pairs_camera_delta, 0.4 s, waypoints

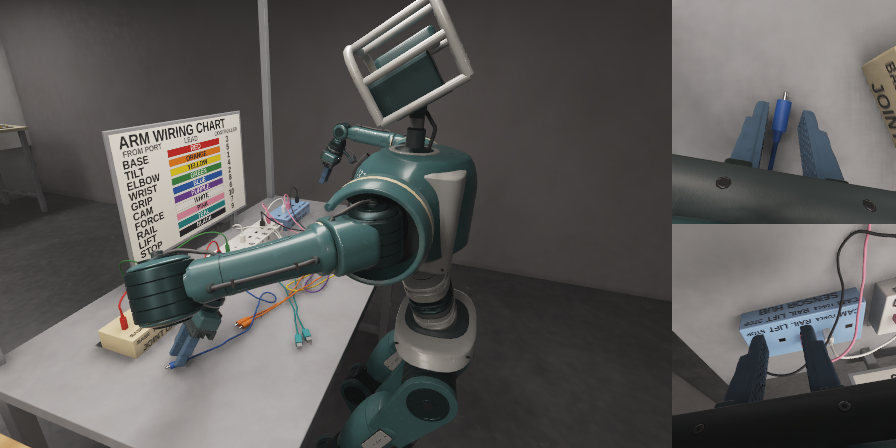R -48 -180 1473, -35 81 46, -33 35 -87, 30. L -338 282 784, -46 89 2, -60 -33 73, 28. Base. Camera 598, 3 -92 -39

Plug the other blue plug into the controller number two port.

R: position x=+0 y=+0 z=+0 rotation rx=+0.1 ry=+0.0 rz=+0.0 | L: position x=-3 y=+7 z=+1 rotation rx=+0.1 ry=+0.1 rz=+0.1 grip=-28 | base forward=+0 left=+0 turn_left=+0.0
